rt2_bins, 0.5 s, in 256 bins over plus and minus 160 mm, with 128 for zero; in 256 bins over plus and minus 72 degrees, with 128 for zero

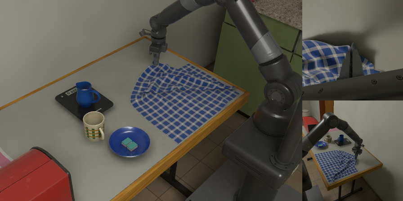R 677 20 49, 1 0 -100, 41 -91 0, 3. Camera -289 1134 1077, 50 -57 -66, -72 -69 5

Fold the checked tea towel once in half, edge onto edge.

0 50 148 185 126 120 152 242
